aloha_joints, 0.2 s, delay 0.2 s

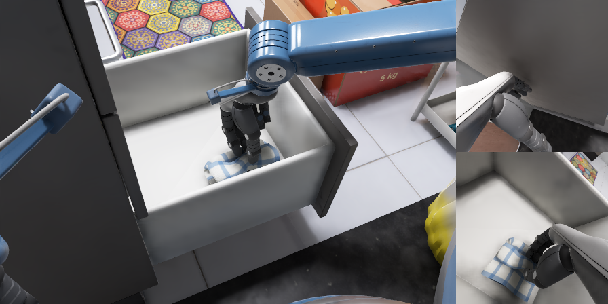R joints -25 45 -4 107 28 -68 61, 385 -491 202, -30 27 -91, 68 -61 -41, 27, tips 21 43 177, 34 90 178, 9 91 178, -14 58 92, -30 56 84. L joints 75 27 -101 133 32 -98 106, 508 -4 528, 0 0 -100, -100 0 0, 136, tips 21 16 175, 30 -149 177, 6 -149 178, -18 -150 173, -40 -147 146. Torso joints 34. Camera 236 22 911, 21 -56 -80, -93 -37 2
[1.301, 0.473, -1.756, 2.321, 0.567, -1.711, 1.855, 1.00, 0.021, 0.016, 0.175, 0.030, -0.149, 0.177, 0.006, -0.149, 0.178, -0.018, -0.150, 0.173, -0.040, -0.147, 0.146, -0.444, 0.788, -0.068, 1.864, 0.483, -1.180, 1.056, 0.19, 0.021, 0.043, 0.177, 0.034, 0.090, 0.178, 0.009, 0.091, 0.178, -0.014, 0.058, 0.092, -0.030, 0.056, 0.084, 0.034]

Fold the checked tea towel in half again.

[1.301, 0.473, -1.757, 2.321, 0.566, -1.711, 1.855, 1.00, 0.021, 0.016, 0.175, 0.030, -0.149, 0.177, 0.006, -0.149, 0.178, -0.018, -0.150, 0.173, -0.040, -0.147, 0.146, -0.465, 0.880, 0.002, 1.941, 0.553, -1.224, 1.054, 0.08, 0.021, 0.050, 0.177, 0.034, 0.084, 0.178, 0.009, 0.083, 0.178, -0.014, 0.057, 0.094, -0.030, 0.056, 0.084, 0.034]
